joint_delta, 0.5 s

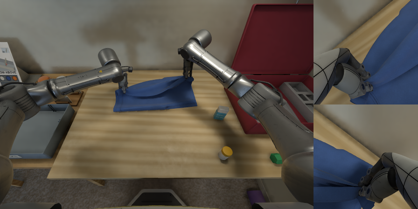R joints 59 31 -43 77 46 -87 43, 767 -176 903, -28 0 -96, 96 1 -28, 0, tips 16 38 135, 26 53 135, 7 55 138, -11 51 132. L joints 57 47 -62 99 53 -78 63, 686 187 862, -27 0 -96, -96 0 27, 0, tips 16 -38 135, 25 -53 135, 5 -55 136, -11 -52 132. Torso joints 710. Base. Head 0 50. Camera 134 0 1404, 63 0 -77, 0 -100 0

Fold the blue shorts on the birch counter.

R522455480364512556446500t507548473i491473485m498481489r500500500 L508477496446531502468500t507452473i492527485m500516491r500500500 B500500500
